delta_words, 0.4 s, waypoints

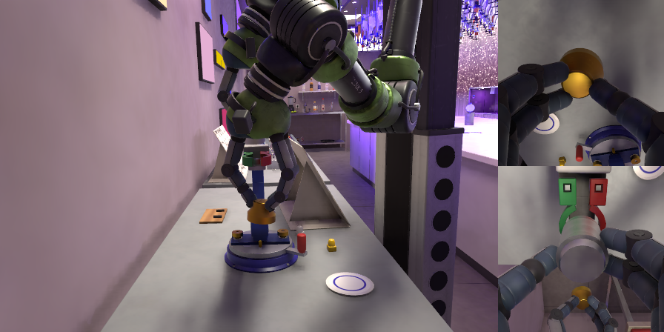R 6 34 670, 3 100 4, 100 -3 9, 28, tips 0 -23 145, 12 23 146, -12 21 146. L 11 139 511, 0 100 1, -93 0 36, 13, tips 0 15 145, 12 -17 146, -12 -14 146. Base. Camera 415, -1 18 98, 100 4 0

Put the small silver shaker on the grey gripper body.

R right 2 down 8 near 1 tipleft 1 close 14t500525491i500476490m500479491 L right 0 close 13t500478490i500526487m500520491 B500500500
